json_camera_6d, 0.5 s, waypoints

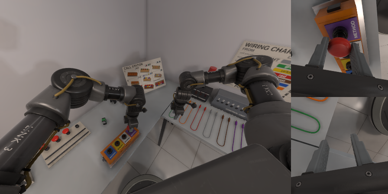R 207 127 696, 0 70 71, -5 71 -70, 40. L -100 197 644, -20 74 64, 34 67 -66, 38. Base. Camera 1455, 0 -70 -71
{"right": {"position": [0.207, 0.127, 0.696], "rotation": [0.999, 0.039, -0.032, -0.050, 0.712, -0.700], "gripper": 0.040}, "left": {"position": [-0.100, 0.197, 0.644], "rotation": [0.919, -0.085, 0.385, 0.339, 0.670, -0.661], "gripper": 0.038}, "base": [0.000, 0.000, 0.000]}

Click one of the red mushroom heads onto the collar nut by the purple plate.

{"right": {"position": [0.206, 0.127, 0.696], "rotation": [0.999, 0.038, -0.033, -0.050, 0.712, -0.700], "gripper": 0.040}, "left": {"position": [-0.100, 0.198, 0.646], "rotation": [0.919, -0.085, 0.385, 0.339, 0.670, -0.661], "gripper": 0.000}, "base": [0.000, 0.000, 0.000]}
